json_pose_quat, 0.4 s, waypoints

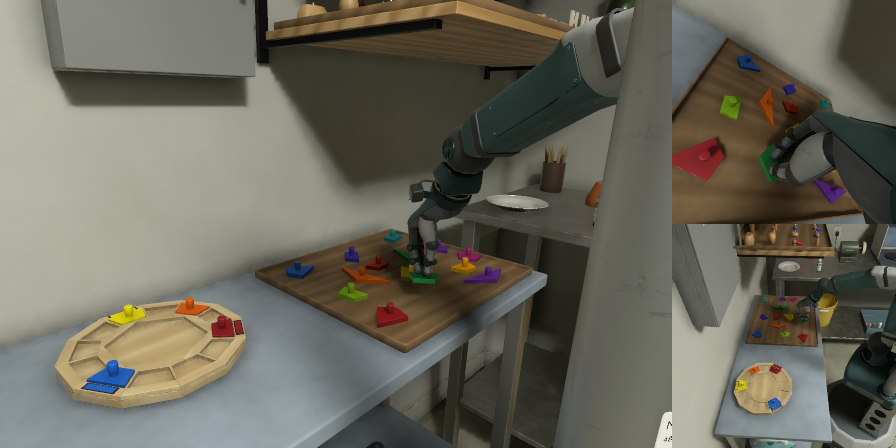R 472 49 75, -13 -1 -99, 99 8 -14, 6, tips 15 35 124, 24 55 126, 7 56 125. Base. Camera -216 356 367, 94 -20 -28, -20 -98 1
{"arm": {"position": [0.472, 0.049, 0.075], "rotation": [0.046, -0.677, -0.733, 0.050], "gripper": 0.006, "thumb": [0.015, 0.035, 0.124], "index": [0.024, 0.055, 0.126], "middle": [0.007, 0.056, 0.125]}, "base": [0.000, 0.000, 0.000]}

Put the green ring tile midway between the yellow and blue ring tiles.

{"arm": {"position": [0.456, 0.126, 0.090], "rotation": [0.017, -0.532, -0.840, 0.102], "gripper": 0.000, "thumb": [0.016, 0.039, 0.123], "index": [0.024, 0.051, 0.124], "middle": [0.007, 0.055, 0.125]}}
